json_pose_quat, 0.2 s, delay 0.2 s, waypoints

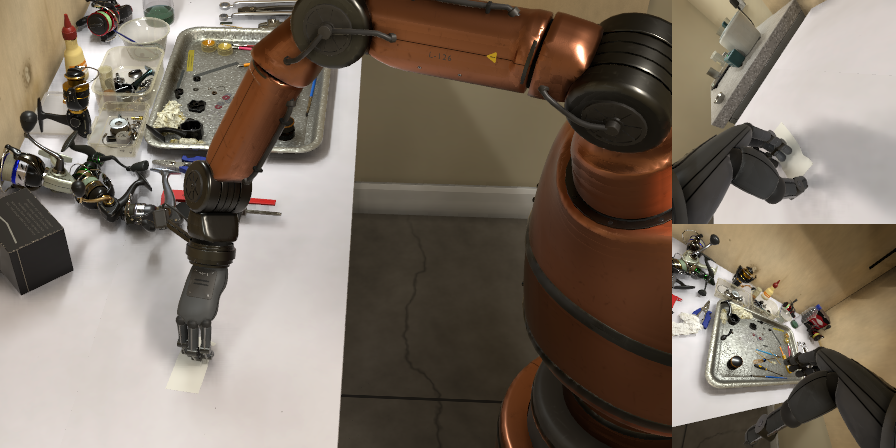R 590 65 223, 0 0 -100, 100 0 0, 81, tips 13 -10 103, 18 89 104, 3 90 105, -11 90 102. L 394 515 16, 5 -6 -100, 58 -81 8, 32, tips 13 -17 104, 17 -62 106, 3 -62 105, -11 -62 102. Camera -431 1002 1038, 56 -50 -66, -67 -74 0
{"right": {"position": [0.590, 0.065, 0.223], "rotation": [0.000, -0.707, -0.707, 0.000], "gripper": 0.081, "thumb": [0.013, -0.010, 0.103], "index": [0.018, 0.089, 0.104], "middle": [0.003, 0.090, 0.105], "ring": [-0.011, 0.090, 0.102]}, "left": {"position": [0.394, 0.515, 0.016], "rotation": [0.035, 0.952, 0.304, 0.016], "gripper": 0.032, "thumb": [0.013, -0.017, 0.104], "index": [0.017, -0.062, 0.106], "middle": [0.003, -0.062, 0.105], "ring": [-0.011, -0.062, 0.102]}}

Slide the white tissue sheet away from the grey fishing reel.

{"right": {"position": [0.591, 0.065, 0.223]}, "left": {"position": [0.393, 0.515, 0.015], "rotation": [0.033, 0.952, 0.304, 0.016], "thumb": [0.013, -0.017, 0.105], "middle": [0.004, -0.062, 0.105]}}
